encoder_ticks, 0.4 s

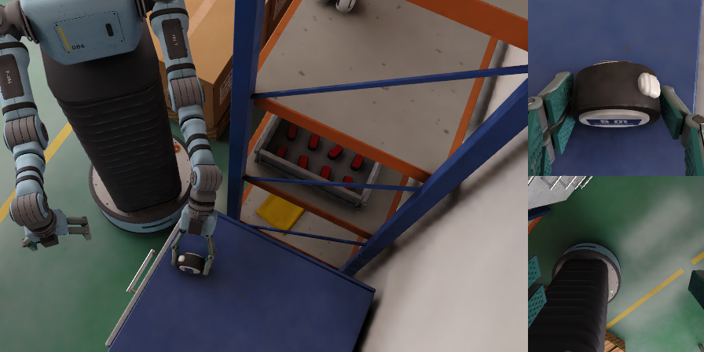R joints 70 0 45 0 -115 0, 553 -212 1126, 0 0 -100, 0 -100 0, 120. L joints 73 -4 24 23 -54 -33, 715 87 1142, 64 -38 -67, -51 -86 0, 71. Torso joints 488. Camera 1025 68 2367, -36 21 -91, 33 94 8
2842,2048,2562,2048,739,2048,120,2876,2001,2317,2311,1432,1668,71,488

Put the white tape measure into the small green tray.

2837,2048,2574,2048,733,2048,120,2824,2001,2488,2282,1320,1718,58,488
